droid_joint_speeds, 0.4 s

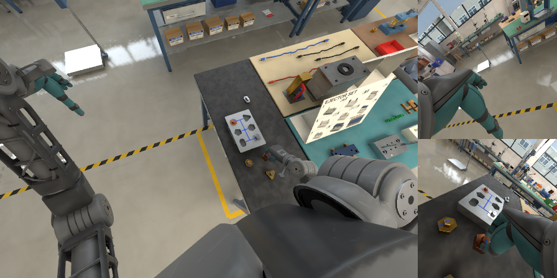R joints -66 -9 28 131 40 -33 -25, 129 -389 65, 0 0 -100, 97 -26 0, 5, tips 16 34 124, 16 62 125, 7 45 63, -10 43 55. L joints 56 8 -19 92 14 -107 20, 642 154 478, 0 0 -100, -100 0 0, 96, tips 15 12 123, 21 -106 124, 4 -106 125, -13 -107 122. Torso joints 550. Base. Camera 202 -30 835, 25 -18 -95, -59 -81 0

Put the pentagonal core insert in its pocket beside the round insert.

[0.01, 0.32, 0.00, 0.07, 0.25, -0.19, -0.27, 1.00, 0.000, 0.000, 0.000, 0.000, 0.000, 0.000, 0.000, 0.000, 0.000, 0.000, 0.000, 0.000, 0.00, 0.00, 0.00, 0.00, 0.00, 0.00, 0.00, 0.00, 0.000, 0.000, 0.000, 0.000, 0.000, 0.000, 0.000, 0.000, 0.000, 0.000, 0.000, 0.000, 0.000, 0.000, 0.000, 0.000]
